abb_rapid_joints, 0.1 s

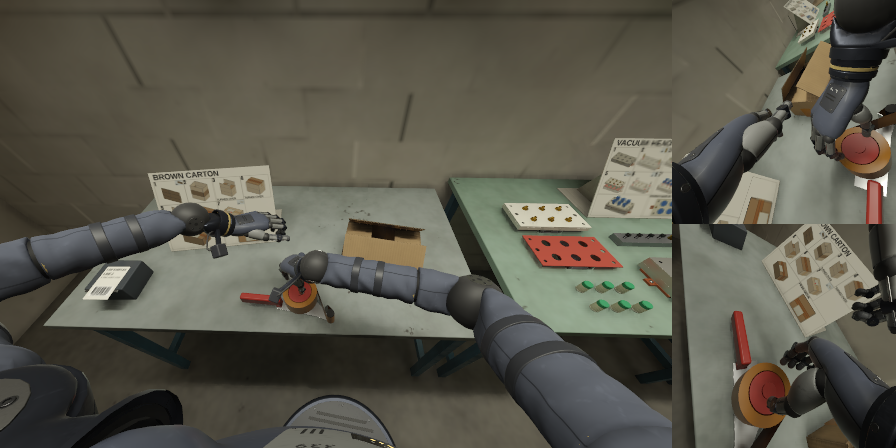R joints 56 0 -91 82 33 -54 40, 447 191 884, 0 0 -100, 61 79 0, 54, tips 15 13 125, 21 80 125, 4 84 124, -13 88 121, -28 90 108. L joints 59 74 -80 109 89 -28 -19, 505 270 985, 12 -12 -98, -69 70 -17, 0, tips 64 -96 80, 23 -80 105, 4 -84 111, -14 -78 106, -31 -69 91. Torso joints 802. Base. Head 9 47. Camera 129 13 1513, 67 11 -73, 16 -99 0
T_ROB_R: MoveAbsJ [55.9,0.1,-90.6,81.9,33.5,-54.3,39.7], vmax, fine, tool0;
T_ROB_R: g_MoveTo 54.0;
T_ROB_R: Set_thumb [15.5,12.9,125.3];
T_ROB_R: Set_index [20.8,80.1,125.0];
T_ROB_R: Set_middle [4.0,83.7,124.4];
T_ROB_R: Set_ring [-12.5,88.2,121.4];
T_ROB_R: Set_little [-27.9,89.7,108.2];
T_ROB_L: MoveAbsJ [59.1,73.8,-79.8,108.6,89.5,-28.3,-18.7], vmax, fine, tool0;
T_ROB_L: g_MoveTo 0.0;
T_ROB_L: Set_thumb [64.3,-95.6,79.6];
T_ROB_L: Set_index [22.9,-80.3,104.9];
T_ROB_L: Set_middle [4.4,-84.3,111.4];
T_ROB_L: Set_ring [-13.6,-78.3,105.9];
T_ROB_L: Set_little [-31.2,-68.9,91.0];
Set_torso [801.8];
Set_base [0.0,0.0,0.0];
Set_head [9.1,47.0];

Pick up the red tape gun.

T_ROB_R: g_MoveTo 96.0;
T_ROB_R: Set_thumb [14.3,-27.2,114.9];
T_ROB_R: Set_index [20.8,119.6,114.9];
T_ROB_R: Set_middle [4.0,121.6,114.9];
T_ROB_R: Set_ring [-12.5,118.6,112.9];
T_ROB_R: Set_little [-28.4,116.4,92.5];
T_ROB_L: Set_thumb [64.2,-95.7,79.5];
T_ROB_L: Set_index [23.0,-80.8,105.1];
T_ROB_L: Set_middle [4.4,-84.2,111.3];
T_ROB_L: Set_ring [-13.6,-78.2,105.8];
T_ROB_L: Set_little [-31.2,-68.8,90.9];
